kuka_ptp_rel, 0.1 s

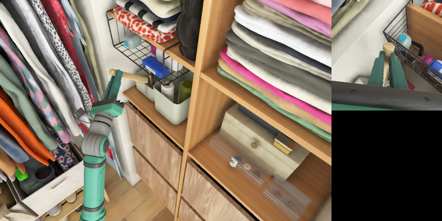R joints 31 20 -52 133 -160 35 -33, 643 250 207, 76 57 30, 34 -75 56, 11. Camera 312 -372 797, 45 48 -76, 74 -67 1

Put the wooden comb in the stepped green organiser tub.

PTP_REL {A1 0.00, A2 0.02, A3 0.47, A4 -2.17, A5 2.31, A6 -1.81, A7 -2.34}
GRIP(0.0)
